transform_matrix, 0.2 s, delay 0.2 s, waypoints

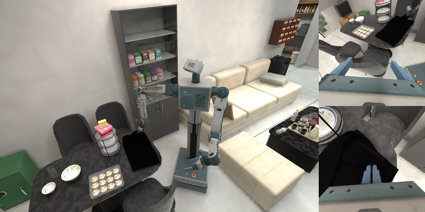R 156 -640 856, -4 -52 -85, -100 3 3, 4. L 665 27 1099, 0 -83 -56, -94 19 -29, 110. Camera 1448 114 2162, -79 -28 -55, -29 96 -8
right matrix: -0.008 -0.999 -0.044 0.156 -0.852 0.030 -0.523 -0.640 0.523 0.033 -0.852 0.856; gripper: 0.004
left matrix: -0.344 -0.939 0.005 0.665 -0.530 0.190 -0.826 0.027 0.775 -0.287 -0.564 1.099; gripper: 0.110

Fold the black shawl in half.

right matrix: 0.159 -0.985 -0.066 0.131 -0.847 -0.101 -0.521 -0.632 0.507 0.139 -0.851 0.853; gripper: 0.000
left matrix: -0.345 -0.939 0.006 0.665 -0.530 0.190 -0.826 0.027 0.775 -0.288 -0.563 1.100
